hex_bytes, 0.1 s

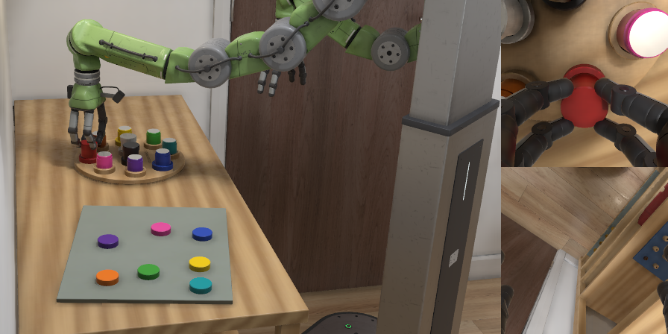R 120 662 2167, 0 100 0, -60 0 -80, 126, tips 18 -74 147, 18 74 147, -18 74 147, -18 -74 147. L -353 740 1880, 0 100 0, -24 0 -97, 16, tips 20 15 145, 18 -17 145, -18 -16 145, -18 16 145. Base. Camera 802, 2 39 92, 100 -5 0

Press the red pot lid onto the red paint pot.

7F78058048008008000008008008008008008008008008008008008007F57F67D2800800800F9980184D81A80078C82780078C827800873827800800800
